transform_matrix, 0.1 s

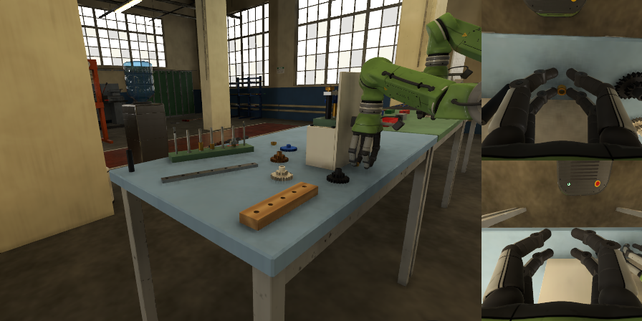R 306 -195 1013, 0 0 -100, -1 100 0, 30, tips 18 -23 147, 18 23 147, -18 23 147, -18 -22 146. L 414 51 886, 5 0 -100, 1 100 0, 12, tips 18 14 147, 18 -14 147, -18 -15 147, -18 16 147. Base. Camera 141 862 1118, 67 -69 -27, -72 -69 -3
right matrix: -1.000 -0.007 0.004 0.306 -0.007 1.000 0.002 -0.195 -0.004 0.002 -1.000 1.013; gripper: 0.030; thumb: 0.018 -0.023 0.147; index: 0.018 0.023 0.147; middle: -0.018 0.023 0.147; ring: -0.018 -0.022 0.146
left matrix: -0.999 0.013 0.046 0.414 0.013 1.000 -0.001 0.051 -0.046 -0.001 -0.999 0.886; gripper: 0.012; thumb: 0.018 0.014 0.147; index: 0.018 -0.014 0.147; middle: -0.018 -0.015 0.147; ring: -0.018 0.016 0.147
base: 0.000 0.000 0.000

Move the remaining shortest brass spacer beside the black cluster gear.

right matrix: -1.000 -0.006 0.005 0.306 -0.006 1.000 0.001 -0.195 -0.005 0.001 -1.000 1.013; index: 0.018 0.022 0.147; middle: -0.018 0.022 0.147; ring: -0.018 -0.023 0.147
left matrix: -0.999 0.013 0.045 0.405 0.013 1.000 0.000 0.054 -0.045 0.000 -0.999 0.893; middle: -0.018 -0.012 0.146; ring: -0.018 0.013 0.146
